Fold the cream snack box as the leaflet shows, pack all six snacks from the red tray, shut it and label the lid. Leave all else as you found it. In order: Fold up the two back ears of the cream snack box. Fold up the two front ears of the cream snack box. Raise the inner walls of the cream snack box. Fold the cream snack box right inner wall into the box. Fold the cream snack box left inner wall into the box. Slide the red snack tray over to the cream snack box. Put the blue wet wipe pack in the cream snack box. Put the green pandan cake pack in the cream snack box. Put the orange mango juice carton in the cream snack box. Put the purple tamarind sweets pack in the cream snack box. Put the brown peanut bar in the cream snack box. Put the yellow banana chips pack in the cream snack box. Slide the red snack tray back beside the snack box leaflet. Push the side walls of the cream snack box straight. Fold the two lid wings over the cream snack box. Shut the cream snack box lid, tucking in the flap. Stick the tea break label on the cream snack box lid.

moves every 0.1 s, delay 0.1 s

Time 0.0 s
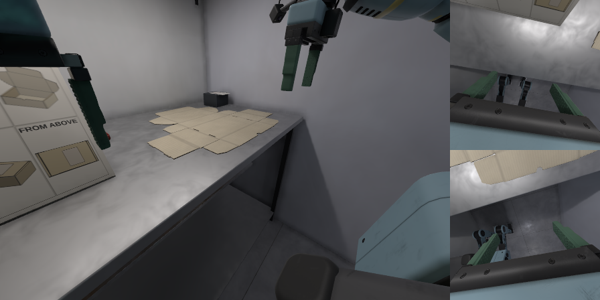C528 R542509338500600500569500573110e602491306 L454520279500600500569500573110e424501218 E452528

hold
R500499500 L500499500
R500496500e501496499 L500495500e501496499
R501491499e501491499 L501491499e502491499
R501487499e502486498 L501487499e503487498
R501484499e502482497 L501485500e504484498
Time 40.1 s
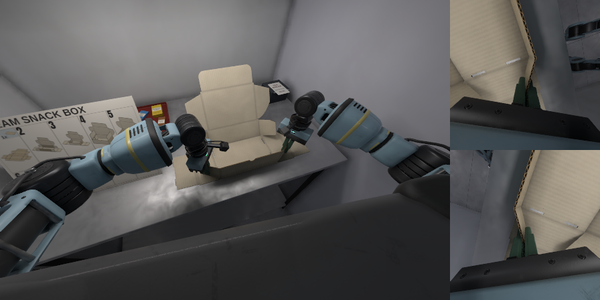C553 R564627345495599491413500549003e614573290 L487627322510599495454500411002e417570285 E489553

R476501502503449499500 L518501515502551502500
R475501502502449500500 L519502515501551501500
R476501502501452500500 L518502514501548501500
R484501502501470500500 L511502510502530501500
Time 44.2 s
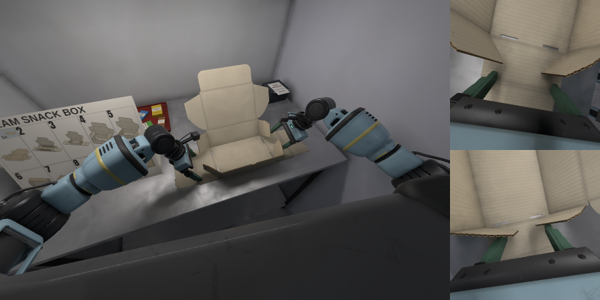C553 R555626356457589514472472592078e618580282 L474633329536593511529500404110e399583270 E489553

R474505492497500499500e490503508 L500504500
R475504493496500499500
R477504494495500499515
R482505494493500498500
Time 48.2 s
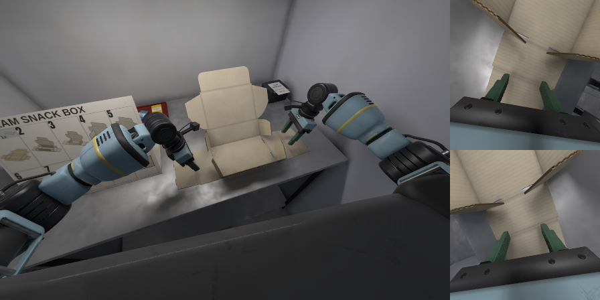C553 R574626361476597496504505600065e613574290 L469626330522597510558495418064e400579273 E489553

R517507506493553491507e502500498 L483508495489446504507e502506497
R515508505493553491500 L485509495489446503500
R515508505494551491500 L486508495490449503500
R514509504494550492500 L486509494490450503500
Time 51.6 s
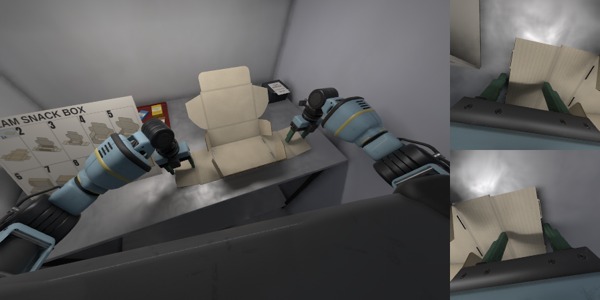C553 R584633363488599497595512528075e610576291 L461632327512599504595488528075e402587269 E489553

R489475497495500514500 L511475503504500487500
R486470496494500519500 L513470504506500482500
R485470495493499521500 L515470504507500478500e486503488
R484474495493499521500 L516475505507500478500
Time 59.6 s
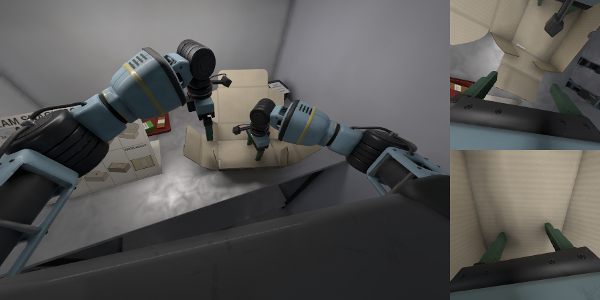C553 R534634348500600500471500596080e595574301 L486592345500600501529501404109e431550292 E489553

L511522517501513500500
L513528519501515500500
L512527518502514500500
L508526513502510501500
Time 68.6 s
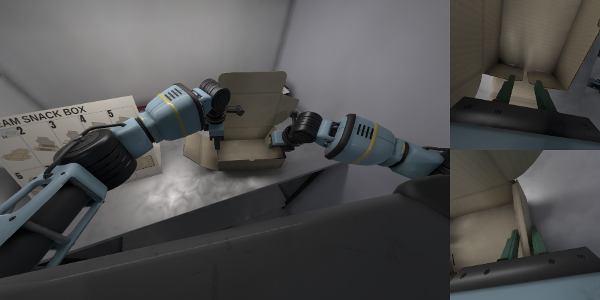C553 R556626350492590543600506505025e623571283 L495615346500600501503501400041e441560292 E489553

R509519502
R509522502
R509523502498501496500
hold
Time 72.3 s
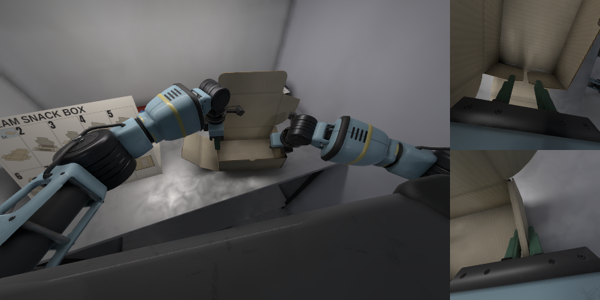C553 R558628350498590543600501503013e622571283 L495616346500600500503500400041e440560291 E489553

R500501501499500499494
R500500501500500499495
R500500501500500499495
R499500500500500500495
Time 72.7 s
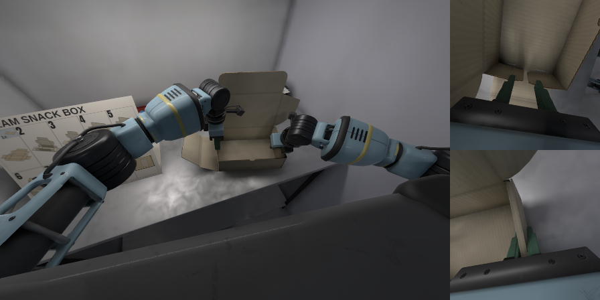C553 R558628350499590543600500503009e622570283 L495616346500600500503500400041e440560291 E489553

hold
hold
hold
R499504501500500501514
R499507501500500501504
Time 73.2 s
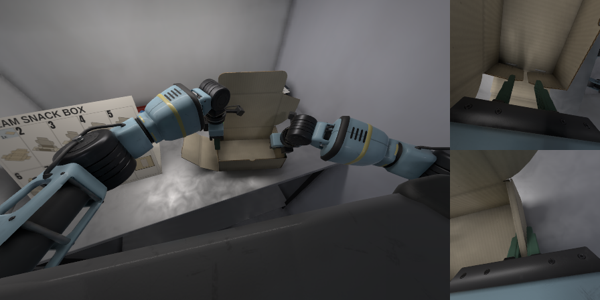C553 R558628350499590543600500503009e622571283 L495616346500600500503500400041e440560291 E489553

R500510500
R501511500
R501508500
R501508500499500499495
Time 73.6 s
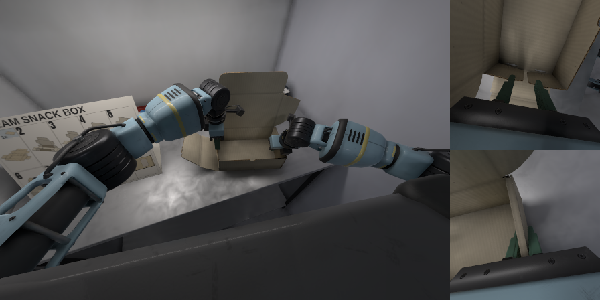C553 R558630350498590543600501503013e622572283 L495616346501600501503501400041e441561291 E489553

hold
R500507501500500500500
hold
R500507501500500500497
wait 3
R499508501500500500504
R499509501
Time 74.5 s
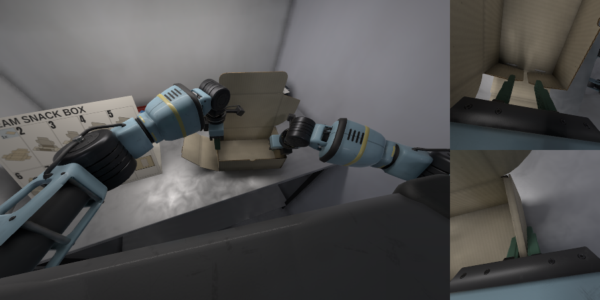C553 R558630350499591542600500503010e622572283 L495616346501600501503501400041e440561291 E489553

R500511501
R500511501501500499497
R500512501
R500512501
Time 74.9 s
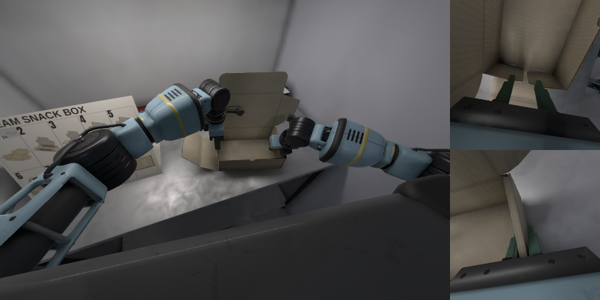C553 R558631350498591542600500503011e622572283 L495616346501600501503501400041e441561292 E489553

R500512501501500500506
R500513501
R500514501
hold
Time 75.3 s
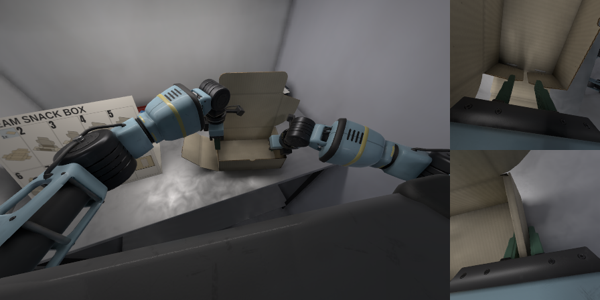C553 R558631350498591541600501503017e622572283 L495616346501600501503501400041e441561292 E489553

hold
hold
R501512502502501499513
R501505502
R501498502
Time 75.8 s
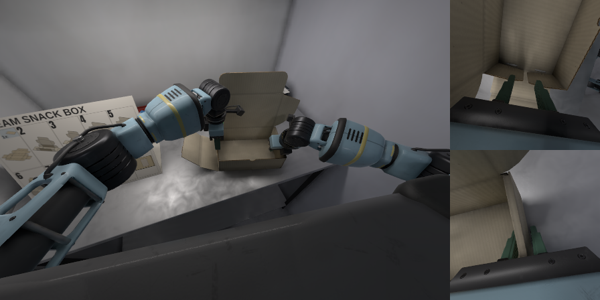C553 R558631350498591540600501503030e622572283 L495616346501600501503501400041e441561292 E489553

R501497502
hold
R500500501
hold
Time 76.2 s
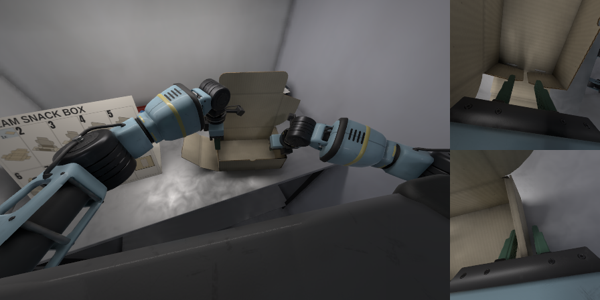C553 R558630349499591542600500503030e622572283 L495615346500600500503500400041e440560291 E489553

hold
R500501501500500500482 L488499498
R500501501500500500479 L479496497
R500501500 L478505498
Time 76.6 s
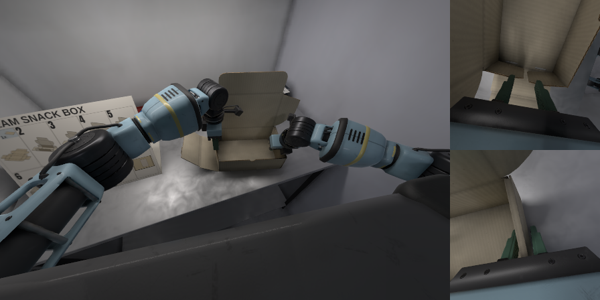C553 R558630349499591542600500503010e622572283 L491615345500600500503500400042e436561291 E489553

L486518499500500500505
R501501500 L501524500
L517520501500500500507
L530513501
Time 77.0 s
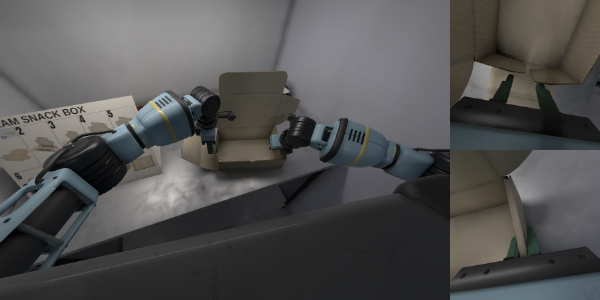C553 R558630349498591542600501503010e622572282 L491622345500600500503500400054e437565290 E489553

L535507501500500500536
L535502501
L531501501500500500530
L521500501
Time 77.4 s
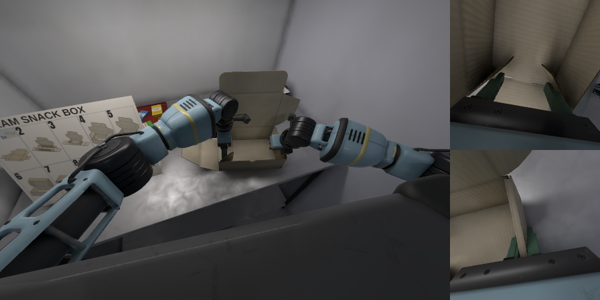C553 R558630349499591542600500502010e622572283 L505624345500600500503500400096e452564289 E489553

L510501501500500500509
L504501501
L503498500500500500490
L496483499500500500490
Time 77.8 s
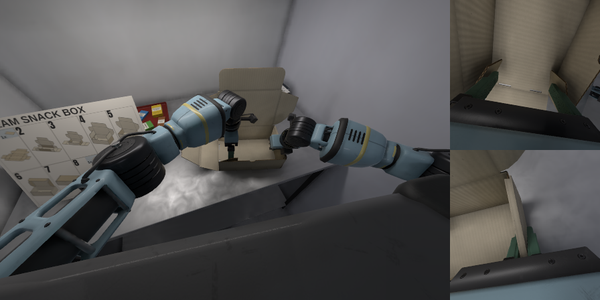C553 R558630349499591542600500502010e622572283 L508624345500600500503500400102e456563289 E489553

L488468499500499500490e476486506
L476462499499489499463e466484507
L469463498498477498460
L460467497497464497460
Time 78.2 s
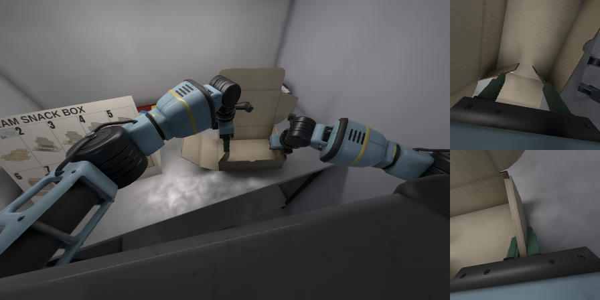C553 R558630349498591542600501503010e622572283 L499609345502600499519499402063e443557292 E489553

L455470497496455496460
R500501500500500499497 L453474498495452495466
R500501500500500499507 L454479498495453495500e456501492
L453491498495454496500e457505489
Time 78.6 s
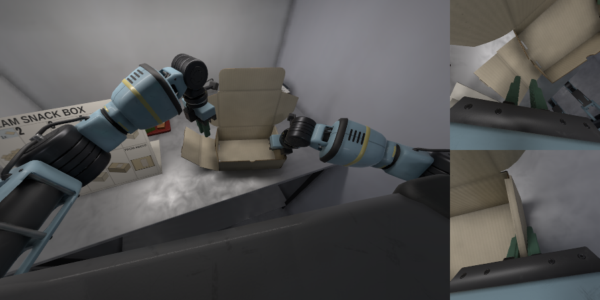C553 R558630349499591542600500503010e622572283 L480597344510599497576490436015e423557290 E489553

R500501500500500500500 L452502498496455496500e459511485
L453511498496457496500e461516482
L458513498496461496500e467514482
L474510499497475498500
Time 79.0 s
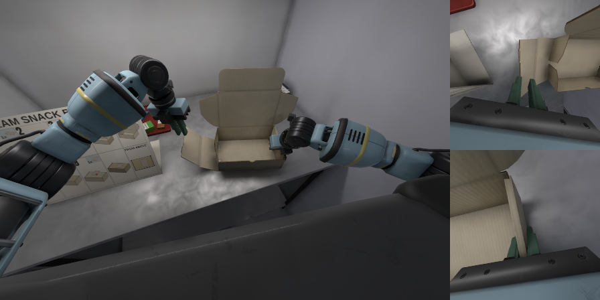C553 R558630349499591542600500503009e622572283 L460600344517599500598483495015e406563283 E489553

L491502500
hold
hold
hold
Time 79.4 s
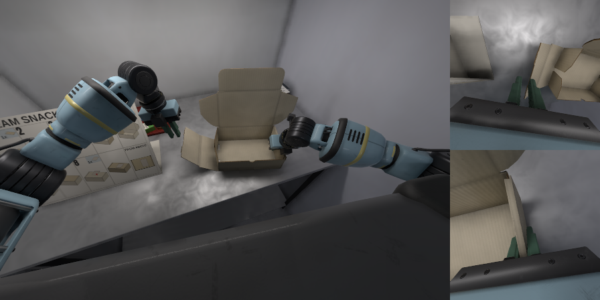C553 R558630349499591542600500503009e622572283 L458601344517599500598483503015e405564282 E489553

hold
hold
L501500500
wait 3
L498517502
L498531503
L505527502500500497500
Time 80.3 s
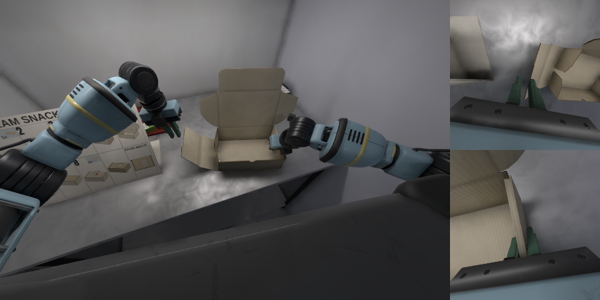C553 R558630350499591542600500503009e622572283 L457606344517599500599483503015e405567282 E489553

L515510502501501493500
L523496502501500489500
L529487502501500485500
L532483502501500481500
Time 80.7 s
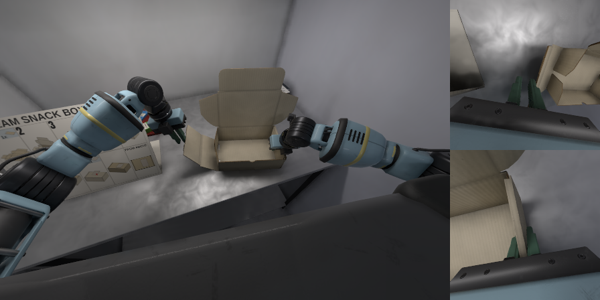C553 R558630349499591542600500503009e622572283 L464609345529596501596471502015e407570281 E489553

L534485502501500479514
L534492501501500481500
L534500501501500485522
L533507501500500486500
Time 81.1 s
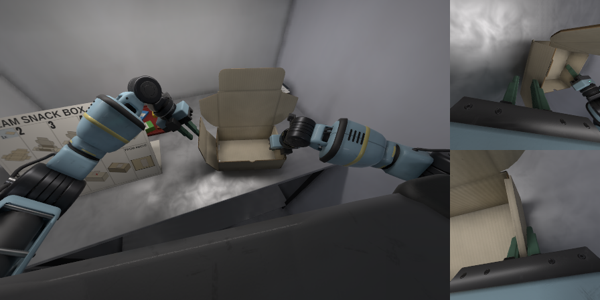C553 R558630349499591542600500503009e622572283 L479604345554584501584446501035e411576280 E489553

L531511502500500486510
L529512502501500485500e511518495
L526512501501500484505e510519493
L522511501501500484500e511519492
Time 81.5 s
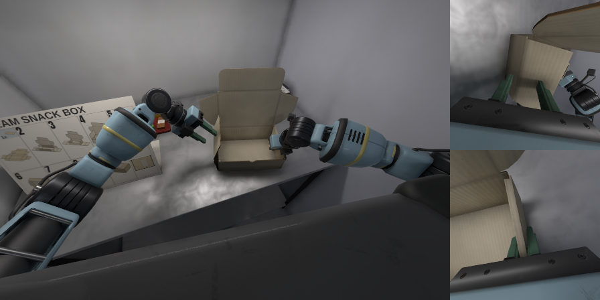C553 R558630349499591542600500503009e622572283 L492608345571570501570429501055e416583278 E489553

L517510501501500486500
L512509500
L507508500500500501500
L504507500499500505500
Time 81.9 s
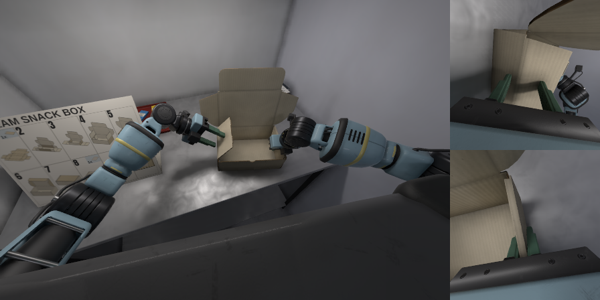C553 R558630349499591542600500503009e622572283 L498611346581558502558419501055e420588276 E489553

L503506500499500506504
L501505500500500505500
hold
hold
